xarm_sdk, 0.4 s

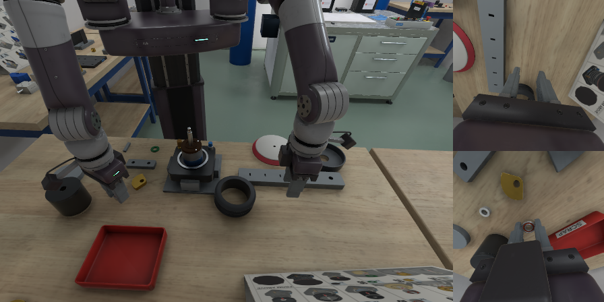R 466 -234 48, -1 0 -100, 72 69 0, 27. L 600 181 96, 0 0 -100, 94 -35 0, 36. Base. Camera 851 -71 499, -69 23 -68, 30 95 2
right.set_servo_cartesian([466.4, -234.4, 48.3, -179.9, -0.5, 133.9])
right.set_gripper_position(244)
left.set_servo_cartesian([600.3, 180.8, 96.2, 179.9, -0.1, 69.2])
left.set_gripper_position(327)
base.move(0.0, 0.0, 0.0)

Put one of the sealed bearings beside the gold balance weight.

right.set_servo_cartesian([466.7, -239.3, 19.9, -179.8, 0.0, 133.1])
right.set_gripper_position(0)
left.set_servo_cartesian([600.3, 180.9, 96.1, 180.0, -0.1, 69.2])
base.move(0.3, 0.0, 0.0)
